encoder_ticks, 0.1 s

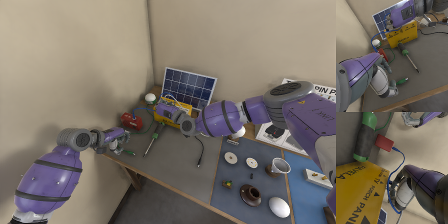R joints 88 41 -116 90 -53 -48 57, 622 -147 126, 95 -26 -17, 28 96 7, 0, tips 16 35 107, 19 54 109, 7 45 63, -10 44 56. L joints 37 23 -26 98 45 -69 -5, 474 78 44, -12 -17 -98, -81 58 0, 12, tips 17 -28 106, 18 -66 108, 6 -43 74, -10 -40 66. Torso joints 486. Base. Camera 134 -23 576, 66 -19 -72, -28 -96 0
3053,2509,724,3075,1448,1502,2700,0,16,35,107,19,54,109,7,45,63,-10,44,56,2473,2311,1755,3163,2558,1266,1990,12,17,-28,106,18,-66,108,6,-43,74,-10,-40,66,486,0,0,2048

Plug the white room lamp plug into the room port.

3051,2510,724,3076,1445,1500,2701,0,19,46,101,21,43,102,7,45,63,-10,44,56,2473,2311,1755,3162,2559,1266,1990,12,16,-27,106,18,-66,108,6,-43,74,-10,-40,65,486,0,0,2048
